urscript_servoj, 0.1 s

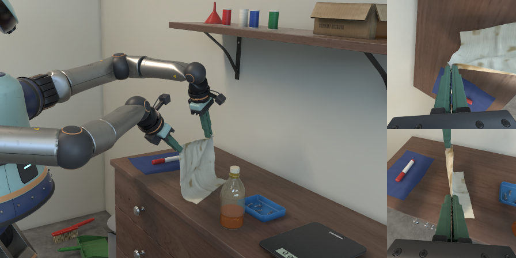R joints 85 -15 -84 70 -117 49 32, 452 298 160, 33 68 -66, 87 -49 -8, 2. L joints 111 58 -109 82 -102 90 0, 520 462 165, 16 36 -92, -35 -85 -40, 2. Torso joints 305. Camera 727 -935 581, -17 95 -28, 98 19 3
servoj([1.4774, -0.2567, -1.4708, 1.2211, -2.0438, 0.8597, 0.5660]) # right
rq_move(250) # right
servoj([1.9349, 1.0092, -1.8973, 1.4345, -1.7864, 1.5747, -0.0058]) # left
rq_move(250) # left
set_torso([0.305])

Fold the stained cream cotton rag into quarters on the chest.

servoj([1.4020, -0.2784, -1.5370, 1.2672, -2.1709, 0.8222, 0.6921]) # right
rq_move(255) # right
servoj([1.8892, 1.1222, -1.9209, 1.5706, -1.8380, 1.5222, 0.0480]) # left
rq_move(255) # left
set_torso([0.306])
